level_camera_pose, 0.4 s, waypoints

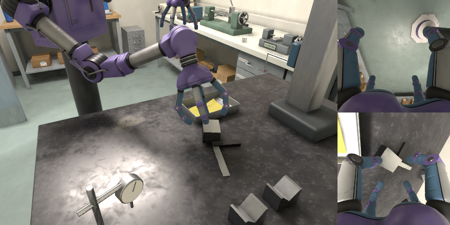R 118 433 666, 29 87 -41, -18 -37 -91, 96, tips 0 -56 178, 60 0 179, 0 60 179, -60 0 179. L 52 285 1430, 0 100 0, -39 0 -92, 195, tips 0 110 179, 110 0 179, 0 -110 179, -110 0 179. Camera 528, -1 53 85, 100 2 0
R530608417529587459482463409096t500500500i500500500m500500500r500500500 L513571608500600500461500408195t500500500i500500500m500500500r500500500

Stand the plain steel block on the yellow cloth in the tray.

R532607417531591472526463411100t500496501
